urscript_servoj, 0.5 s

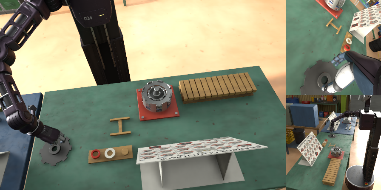R joints 71 50 -100 63 110 -53 -66, 512 -315 84, -10 -29 -95, 34 89 -30, 61, tips 12 2 104, 20 76 106, 5 76 105, -9 34 55, -18 32 50. Torso joints 808. Base. Camera 987 17 912, -57 11 -81, 27 96 -6
servoj([1.2426, 0.8783, -1.7454, 1.1027, 1.9131, -0.9208, -1.1574])
rq_move(61)
set_thumb([0.012, 0.002, 0.104])
set_index([0.020, 0.076, 0.106])
set_middle([0.005, 0.076, 0.105])
set_ring([-0.009, 0.034, 0.055])
set_little([-0.018, 0.032, 0.050])
set_torso([0.808])
set_base([0.000, 0.000, 0.0000])

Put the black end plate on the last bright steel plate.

servoj([1.1580, 0.9500, -1.6967, 1.1272, 1.9589, -0.6890, -0.9042])
set_index([0.020, 0.076, 0.105])
set_middle([0.005, 0.075, 0.105])
set_little([-0.017, 0.032, 0.050])
set_base([0.000, 0.000, 0.0001])
